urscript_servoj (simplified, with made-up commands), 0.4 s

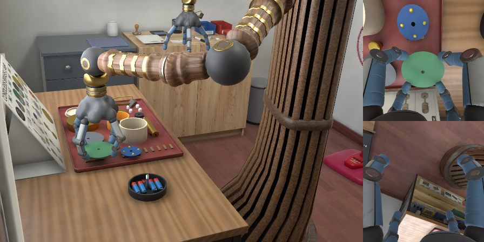R joints 106 105 -123 142 72 -58 -53, 297 -499 160, 0 0 -100, 0 100 0, 195, tips 0 -110 179, 109 0 179, 0 109 179, -109 0 179. L joints 61 68 -101 97 66 -83 5, 658 356 53, 0 1 -100, -83 56 0, 101, tips 0 58 178, 60 0 179, 0 -62 179, -60 0 179. Torso joints 423. Base. Camera 521 1506 681, -10 -90 -42, -100 9 4
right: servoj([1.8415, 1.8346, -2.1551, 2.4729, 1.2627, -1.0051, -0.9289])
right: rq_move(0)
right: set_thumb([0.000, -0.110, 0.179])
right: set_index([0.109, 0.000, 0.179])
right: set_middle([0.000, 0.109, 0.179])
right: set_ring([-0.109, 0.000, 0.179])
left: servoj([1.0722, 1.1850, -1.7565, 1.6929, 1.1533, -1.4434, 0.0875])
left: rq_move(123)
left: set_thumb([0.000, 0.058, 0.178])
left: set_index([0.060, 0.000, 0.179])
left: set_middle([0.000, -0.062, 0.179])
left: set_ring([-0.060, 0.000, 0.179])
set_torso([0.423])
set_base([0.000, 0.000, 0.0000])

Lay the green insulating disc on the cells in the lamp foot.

right: servoj([1.8409, 1.8358, -2.1535, 2.4731, 1.2648, -1.0056, -0.9289])
left: servoj([1.2231, 1.2292, -1.7943, 1.8043, 1.1816, -1.4452, -0.0113])
left: rq_move(143)
left: set_thumb([0.000, 0.056, 0.178])
left: set_index([0.056, 0.000, 0.178])
left: set_middle([0.000, -0.058, 0.179])
left: set_ring([-0.056, 0.000, 0.179])
set_torso([0.422])
set_base([0.000, 0.000, -0.0001])
